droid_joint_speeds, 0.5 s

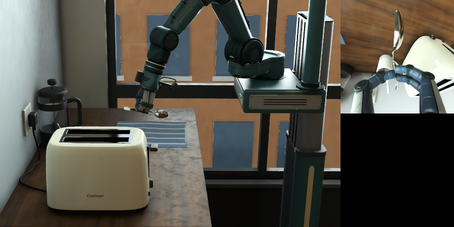R joints -50 17 22 112 -4 25 -72, 480 314 194, 32 17 -93, -33 94 6, 0, tips 0 -10 108, 10 3 109, -10 3 109. Torso joints 830. Camera 401 1898 724, -1 -95 -32, -100 1 1

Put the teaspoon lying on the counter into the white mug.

[0.07, 0.13, 0.06, 0.13, -0.22, -0.89, -0.11, 1.00, 0.000, 0.000, 0.000, 0.000, 0.000, 0.000, 0.000, 0.000, 0.000, 0.000]
